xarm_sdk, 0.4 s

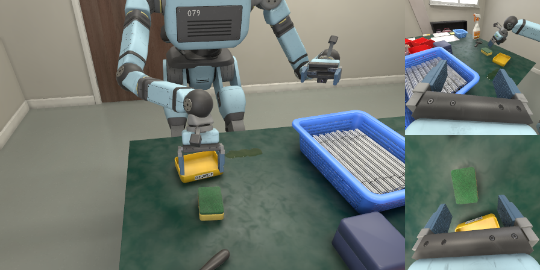R 830 -150 104, 43 -2 -90, -6 -100 -1, 94. L 583 295 234, 77 -63 -7, -64 -76 -13, 94. Camera 1394 -245 604, -81 14 -57, 16 99 1
right.set_servo_cartesian([830.4, -150.1, 104.1, -179.6, -25.6, -3.6])
right.set_gripper_position(850)
left.set_servo_cartesian([582.5, 294.8, 233.8, -117.6, -81.3, -102.1])
left.set_gripper_position(850)

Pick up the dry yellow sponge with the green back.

right.set_servo_cartesian([849.3, -130.7, 96.5, -179.9, -21.6, -5.7])
left.set_servo_cartesian([582.6, 295.1, 233.8, -117.5, -81.3, -102.2])
